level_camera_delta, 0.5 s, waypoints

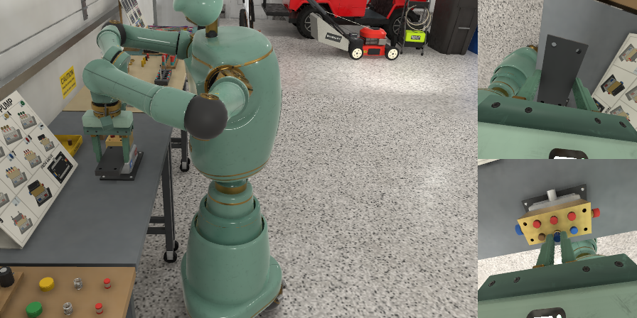R -356 560 1206, 0 100 -1, -4 1 100, 13. L -303 514 909, 0 100 0, -100 0 -4, 58. Base. Camera 1567, 2 49 87, 100 -4 0

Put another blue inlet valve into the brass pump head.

R500503500500499500495 L500499500500500500475 B500500499
